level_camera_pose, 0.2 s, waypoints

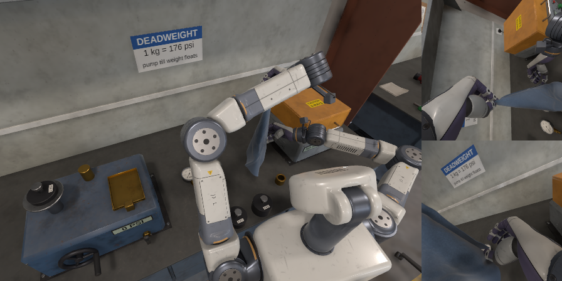R 235 708 706, -85 47 -23, -25 0 97, 20, tips 15 30 124, 21 64 125, 4 65 125, -13 65 122, -28 67 109. L 199 440 642, -53 82 20, -35 0 -94, 0, tips 15 -49 122, 23 -53 126, 5 -45 124, -13 -47 121, -27 -49 109. Base. Camera 1854, 1 72 70, 100 -1 0
R559677426415547477475500597020t500500500i500500500m500500500r500500500l500500500 L550610411447582520465500406000t500500500i500500500m500500500r500500500l500500500 B500500500

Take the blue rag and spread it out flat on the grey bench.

R557677427415547478475500597020r500501500 L550610411447582521464500407000t506470481i495526487m501508495l500499500 B500501500
